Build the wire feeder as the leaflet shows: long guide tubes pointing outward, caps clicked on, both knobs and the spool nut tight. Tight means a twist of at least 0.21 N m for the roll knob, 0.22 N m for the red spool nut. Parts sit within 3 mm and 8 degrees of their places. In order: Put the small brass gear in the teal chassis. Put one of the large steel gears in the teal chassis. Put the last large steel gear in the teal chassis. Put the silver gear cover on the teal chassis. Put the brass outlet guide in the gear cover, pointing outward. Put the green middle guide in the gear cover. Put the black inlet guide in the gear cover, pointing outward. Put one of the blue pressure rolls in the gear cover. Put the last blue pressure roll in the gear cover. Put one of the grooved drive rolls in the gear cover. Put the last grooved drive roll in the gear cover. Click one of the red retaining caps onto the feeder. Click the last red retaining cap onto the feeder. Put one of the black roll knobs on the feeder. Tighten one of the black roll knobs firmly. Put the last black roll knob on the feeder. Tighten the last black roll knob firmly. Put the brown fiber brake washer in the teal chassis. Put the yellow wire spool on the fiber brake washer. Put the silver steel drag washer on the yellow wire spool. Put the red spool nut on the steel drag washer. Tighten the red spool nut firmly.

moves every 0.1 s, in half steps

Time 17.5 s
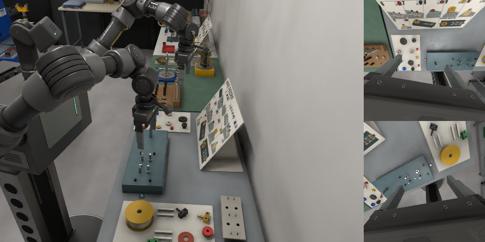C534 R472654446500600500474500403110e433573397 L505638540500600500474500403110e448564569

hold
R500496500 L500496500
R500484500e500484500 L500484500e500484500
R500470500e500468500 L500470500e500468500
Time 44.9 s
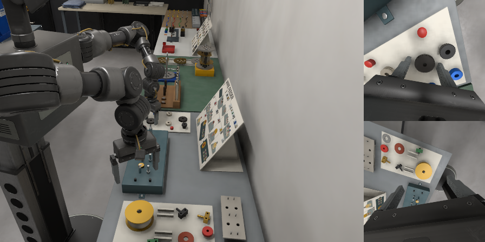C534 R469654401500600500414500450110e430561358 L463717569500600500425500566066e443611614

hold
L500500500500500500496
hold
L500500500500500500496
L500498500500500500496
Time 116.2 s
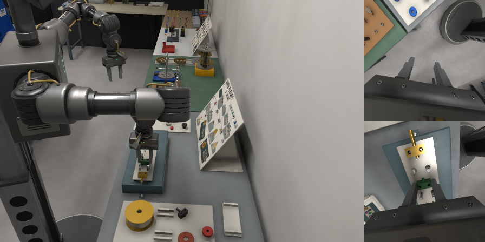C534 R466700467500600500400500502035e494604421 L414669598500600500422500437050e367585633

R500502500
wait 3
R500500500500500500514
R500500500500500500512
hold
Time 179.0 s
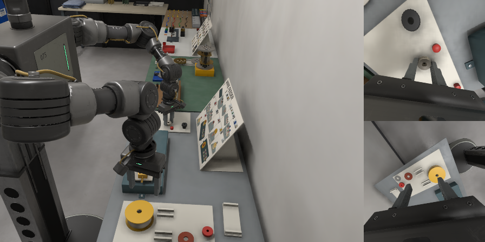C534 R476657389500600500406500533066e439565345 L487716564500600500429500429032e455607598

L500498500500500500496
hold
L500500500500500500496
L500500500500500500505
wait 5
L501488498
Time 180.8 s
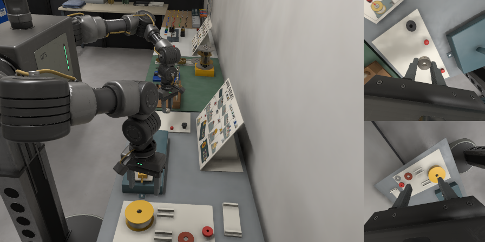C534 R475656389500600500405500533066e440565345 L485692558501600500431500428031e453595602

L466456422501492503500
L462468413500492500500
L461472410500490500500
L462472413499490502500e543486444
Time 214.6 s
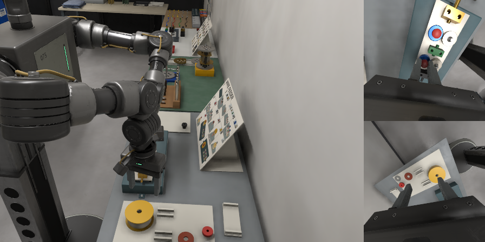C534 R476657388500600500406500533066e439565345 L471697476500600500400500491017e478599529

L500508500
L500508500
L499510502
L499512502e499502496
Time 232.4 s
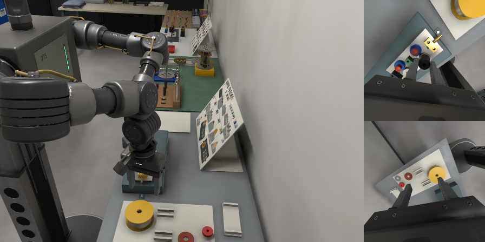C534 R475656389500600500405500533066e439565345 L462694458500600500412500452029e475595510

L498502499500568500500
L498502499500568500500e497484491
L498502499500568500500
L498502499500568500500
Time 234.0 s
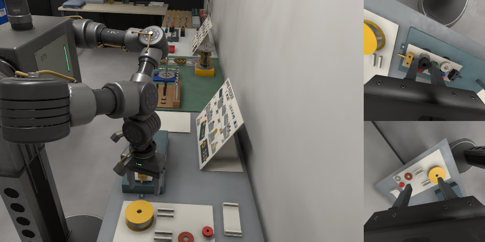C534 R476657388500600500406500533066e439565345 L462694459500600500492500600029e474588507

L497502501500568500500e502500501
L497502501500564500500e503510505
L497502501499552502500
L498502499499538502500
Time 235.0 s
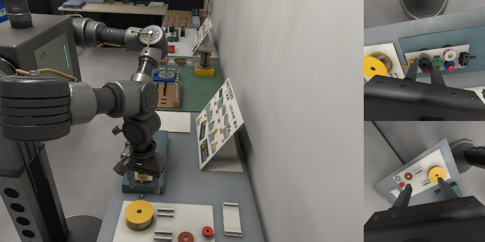C534 R476657389500600500405500533066e440564345 L462694459500600500539500592029e474588506

L497502501499530502500e500510506
L497502501500548500500e503512505
L497502501500562500500
L497502501500568500500
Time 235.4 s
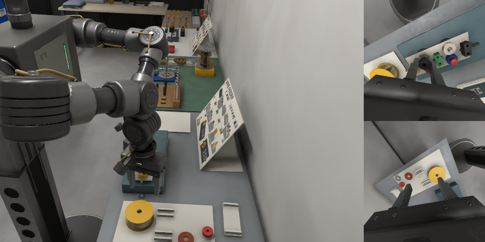C534 R476656388500600500406500533066e440564345 L462694459500600500567500574029e474588507

Re498502499 L497502501500568500500e501508503
L497502501502570501500
L497502501501570503500
L497500501499568502500e501500503
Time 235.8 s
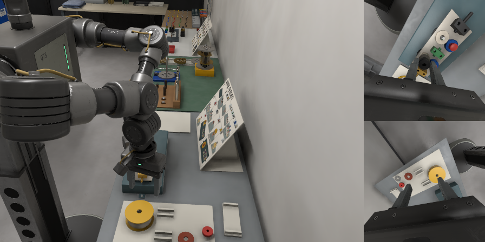C534 R476657388500600500406500533066e439564345 L462694459500600500595500532029e474588506

L500500500500568500500e503508505
L500500500500570500500
L500500500500570500500e500502500
L500500500500570500500e503508505
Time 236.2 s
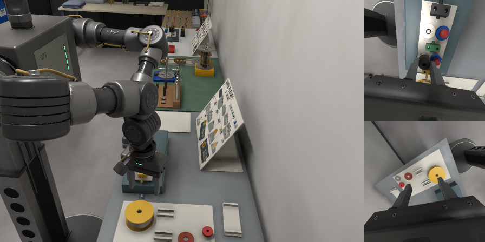C534 R476657389500600500405500533066e439564345 L462694459500600500599500487029e474588507

L500500500500568500500
L500500500500568500500
L500500500500570500500e501504503
L500500500500570500500
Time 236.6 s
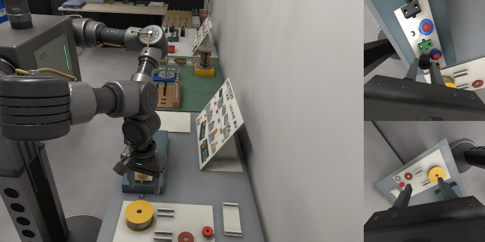C534 R475657388500600500406500533066e439564345 L462694459500600500576500435029e474588507

L500500500500570500500
L500500500500570500500e501506503
L500500500500568500500
L500500500500568500500
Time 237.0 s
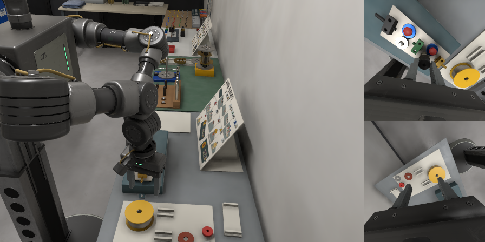C534 R476656388500600500405500533066e439564345 L462694459500600500534500406029e474589507

L500500500500566500500
L500500500500556500500
L500500500500540500500
L500500500500520500500
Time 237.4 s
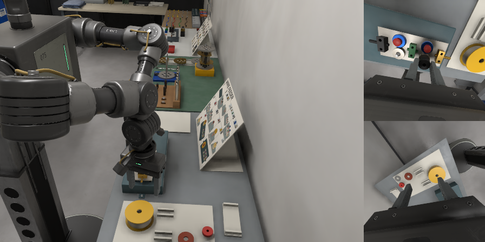C534 R475657388500600500406500533066e439564345 L462694458500600500495500400029e473586505

hold
hold
L500500500500500500500
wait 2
L500500500500500500514
L500500500500500500511
hold
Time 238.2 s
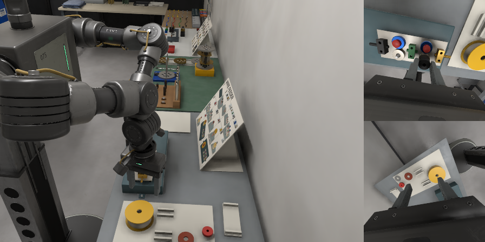C534 R476656388500600500405500533066e439564345 L462694458500600500492500400033e473586505

hold
hold
hold
L499500502500496500500
L497500501500490500500
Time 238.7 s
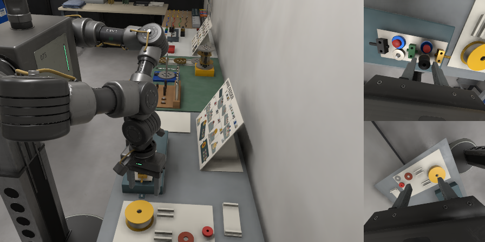C534 R476657388500600500406500533066e439564345 L462694459500600500494500400040e473586505

L498500499500476500500
L498500499500462500500
L500500500500440500500
L500500500500418500500
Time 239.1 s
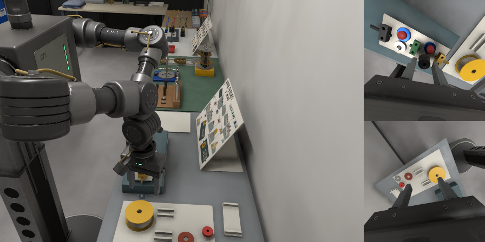C534 R475657388500600500406500533066e439564345 L462694458500600500529500404040e474588506

L499500502500404500500
L499500502500398500500
L500500500500398500500
L500500500500398500500
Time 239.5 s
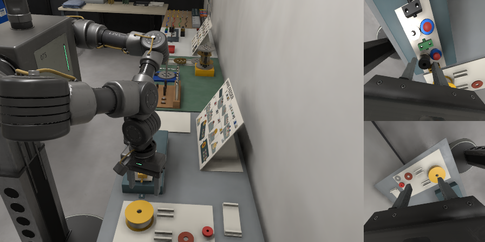C534 R476657388500600500405500533066e439564345 L462694459500600500586500449040e475593509

L500500500500398500500
L500500500500398500500
L500500500500398500500
L500500500500398500500e499510502
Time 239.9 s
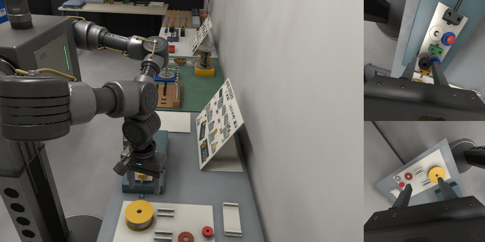C534 R476657388500600500406500533066e439564345 L462694459499600500597501523040e475599512

L500500500500398500500e499496496
L500498500500398500500
L498498499500398500500e500500500
L500500500500396500500e499498496
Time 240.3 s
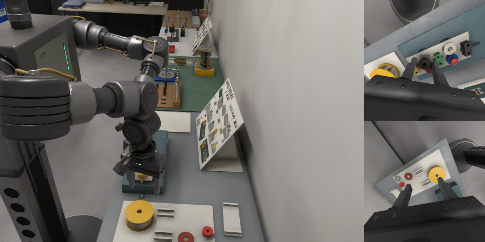C534 R476656388500600500405500533066e440564345 L462694459500600500555500583040e475599512

L499500502502398501500e499498496
L499500502500398500500e501498498
L500498500500396500500
L500500500500398500500e499500496
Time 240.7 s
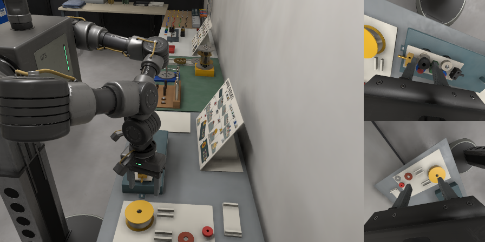C534 R476657388500600500406500533066e439564345 L462694458500600500482500598040e475600512

L500500500500398500500e499496496
L500500500500398500500
L498500499500398500500e500500500
L499500502502398501500
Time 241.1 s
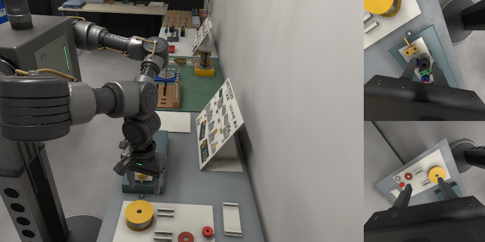C534 R476657388500600500406500533066e439564345 L462694459500600500420500560040e475600512

L499500502502396501500e499492496
L500500500500396500500e500494500
L500498500500398500500
L500500500500398500500e500500500
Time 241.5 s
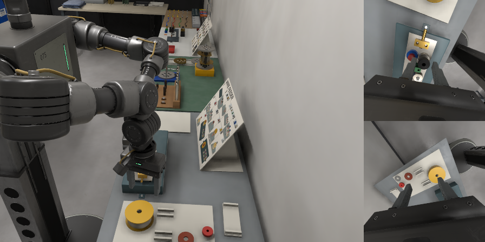C534 R475657388500600500405500533066e439564345 L462694458500600500401500487040e475600512

L501500503500398500500
L500500500500398500500e500510506
L500500500500410500500
L500500500500430500500e500498500
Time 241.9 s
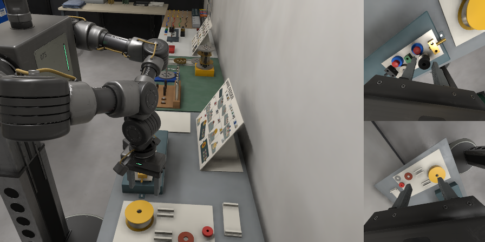C534 R476657388500600500405500533066e440564345 L462694458500600500432500427040e475602512

L499500502500456500500e501486496
L498500499500480500500
L498500499
hold
hold
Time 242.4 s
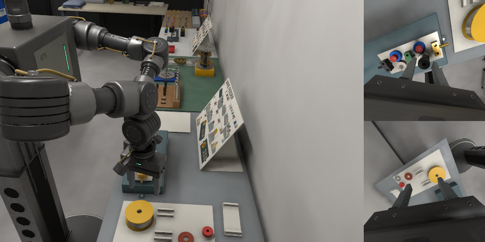C534 R475657388500600500406500533066e439564345 L462694458500600500443500418040e475600512

hold
L499500502500500500496
hold
L500500500
L500500500500500500496
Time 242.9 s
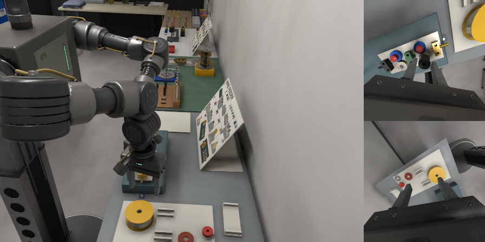C534 R476657388500600500406500533066e439564345 L462694459500600500443500418036e475600512

hold
L500500500500500500496
hold
L500500500500500500496
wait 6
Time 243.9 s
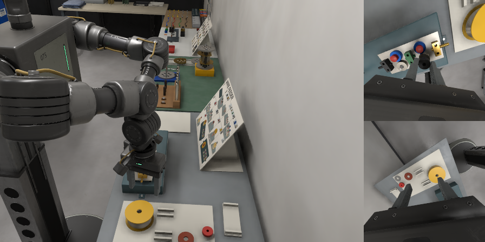C534 R475657388500600500405500533066e439564345 L462694459500600500443500418029e475600512

L500500500500516500500
L500500500500532500500
L500500500500550500500
L500500500500562500500e500480494
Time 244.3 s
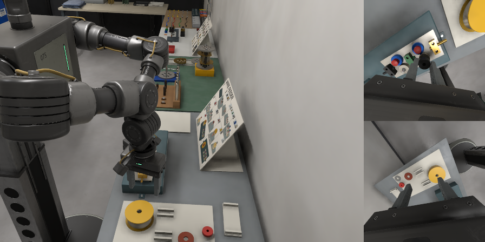C534 R475656388500600500406500533066e439564345 L462694459500600500426500432029e475599512

L500500500500568500500
L500500500500570500500
L500500500500570500500
L500500500500570500500
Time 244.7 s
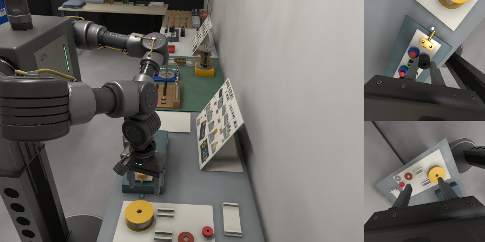C534 R475656388500600500405500533066e439564345 L462694459500600500404500471029e475595510

L500500500500572500500e497480489
L498500499500572500500
L498500499500570500500
L498500499500570500500
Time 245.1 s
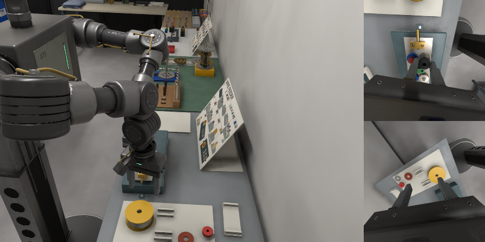C534 R475657389500600500405500533066e440564345 L462694459500600500404500529029e474591508

L498500499500570500500e499478489
L498500499500570500500
L498500499500572500500e502500501
L498500499500570500500
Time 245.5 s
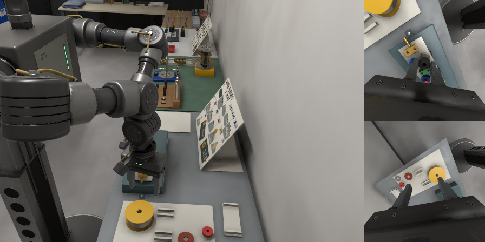C534 R476657388500600500405500533066e439564345 L462694459500600500432500573029e474589507

L498500499500570500500
L498500499500570500500e503506503
L498500499500570500500
L498500499499572502500
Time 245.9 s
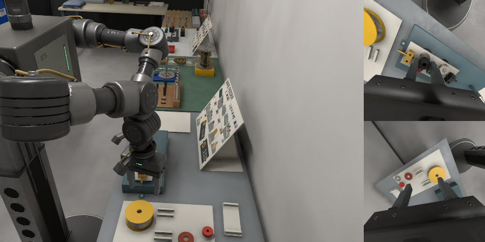C534 R476657388500600500406500533066e439564345 L462694459500600500477500597029e474589507

L498500499499572502500e502498501
Re502500501 L498500499500570500500e503506505
L498500499500570500500
Re500502500 L498500499500570500500e501502503
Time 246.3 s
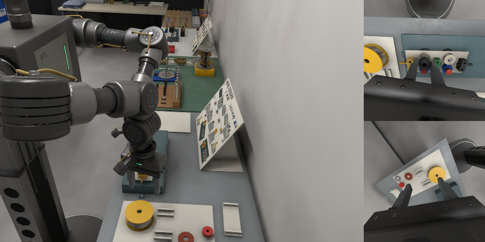C534 R476657389500600500405500533066e440564345 L462694459500600500529500596029e474588506

L497500501500570500500
L497500501499570502500
L497500501499572502500e503504505
L497500501500572500500e504514508
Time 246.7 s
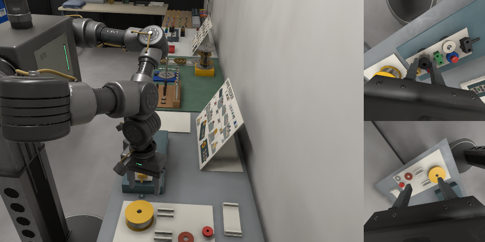C534 R476657388500600500406500533066e440564345 L462694459500600500573500568029e474588506

L497500501500570500500
L497500501500570500500
L497500501500570500500e501504503
L497500501500570500500
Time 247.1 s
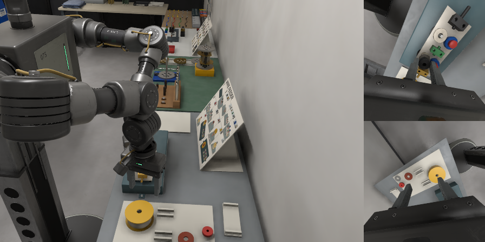C534 R476657388500600500406500533066e440564345 L462694459500600500597500523029e474589507

L497500501499572502500
L499500502499570502500e501506504
L497500501500570500500
L499500502500570500500
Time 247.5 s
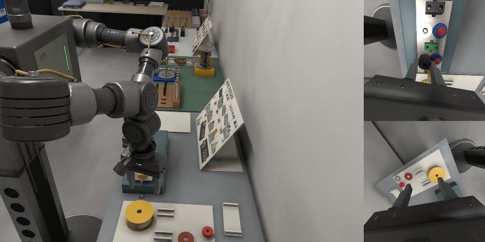C534 R476657388500600500406500533066e439564345 L462694458500600500596500471029e474589507

Re500498500 L499500502500570500500e501506503
L499502502500570500500
L499502502500570500500
L500502500500572500500e499502497
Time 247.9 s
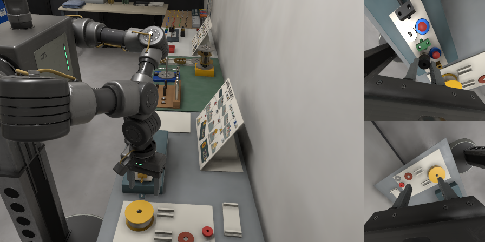C534 R476656388500600500406500533066e439564345 L462694458500600500573500432029e474588506

L500502500500570500500e503510505
L499502502500570500500
L500502500500570500500
L500502500500568500500
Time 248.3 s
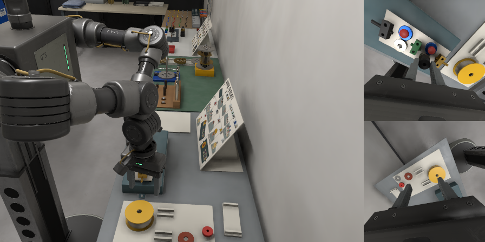C534 R476656389500600500405500533066e439564345 L462694458500600500523500403029e474588506

L500502500500556500500
L500502500500542500500
L500502500500522500500
hold
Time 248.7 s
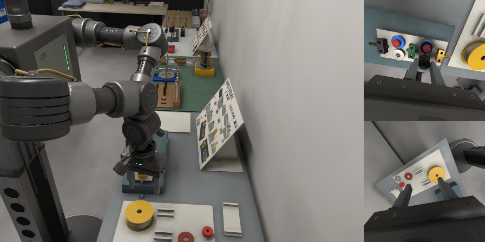C534 R475657388500600500405500533066e439564345 L462694459500600500491500400029e473586505

hold
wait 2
L500502500500498500514
L500502500500498500511
hold
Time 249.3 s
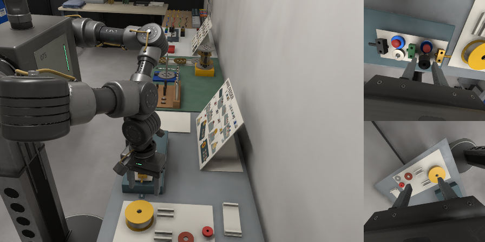C534 R475657388500600500406500533066e439564345 L462694459500600500491500400039e473586505

L500500500500500500500
L500498500500496500500
L500498500500488500500
L500500500500476500500
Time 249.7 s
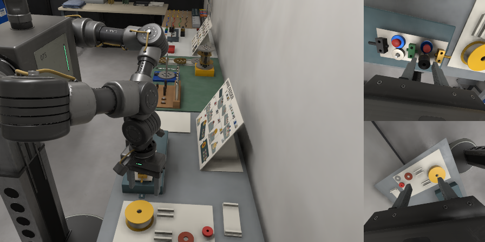C534 R475656388500600500406500533066e439564345 L462694458500600500495500400040e473586505

L499500502500462500500
L499500502500440500500
L500500500500418500500
L500500500500404500500
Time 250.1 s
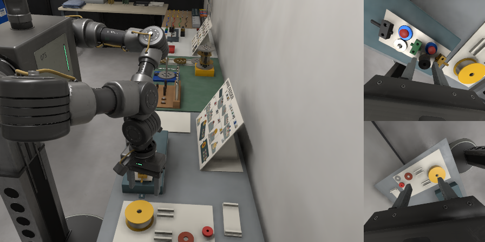C534 R476657388500600500406500533066e439564345 L462694459500600500537500407040e474589507

L500500500500398500500
L500500500500396500500
L500500500500398500500
L500500500500398500500
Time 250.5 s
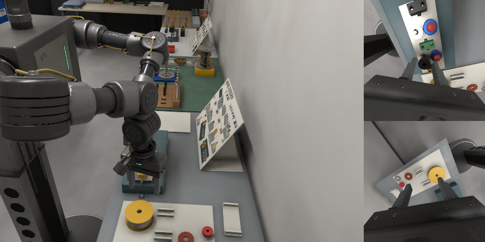C534 R476657388500600500406500533066e439564345 L462694459500600500591500458040e475595510

L500500500500398500500
L498500499500398500500
L500500500502398501500
L499500502502398501500e499502497
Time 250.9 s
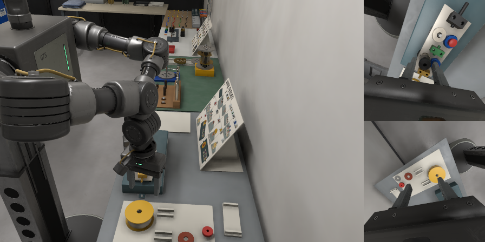C534 R476657388500600500406500533066e439564345 L462694458499600500595501532040e475601512

L499500502501398498500e499494496
L500500500501398498500e500496500
L498500499500398500500e501498498
L500498500500396500500
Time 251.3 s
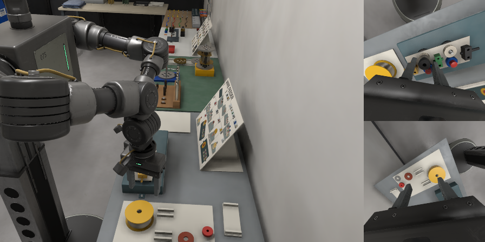C534 R475657388500600500405500533066e439564345 L462694459500600500547500589040e475600512

L500500500500398500500e500498500
L502500501500398500500e500496500
L500500500500398500500e500498500
L498500499500398500500e500498500
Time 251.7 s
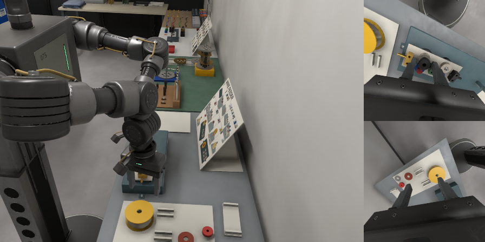C534 R475657388500600500406500533066e439564345 L462694459500600500474500596040e475600512

L500498500500396500500
L500500500500398500500e500498500
L499500502500398500500e500496500
L499500502500398500500e500496500
